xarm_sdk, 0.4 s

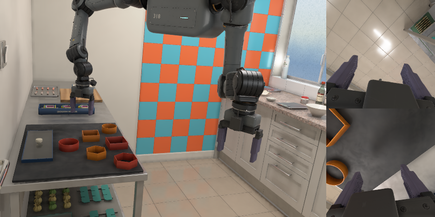R 179 -423 97, 1 0 -100, 43 -90 1, 82. L 274 421 190, 0 0 -100, 0 -100 0, 94. Base. Camera 1080 726 524, -78 -57 -26, -61 79 9
right.set_servo_cartesian([179.3, -422.8, 96.7, 179.6, -0.4, 25.5])
right.set_gripper_position(745)
left.set_servo_cartesian([273.9, 420.5, 190.2, -180.0, 0.0, 0.0])
left.set_gripper_position(850)
base.move(0.0, 0.0, 0.0)

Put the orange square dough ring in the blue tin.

right.set_servo_cartesian([211.1, -347.1, 92.9, 179.5, -0.2, 41.2])
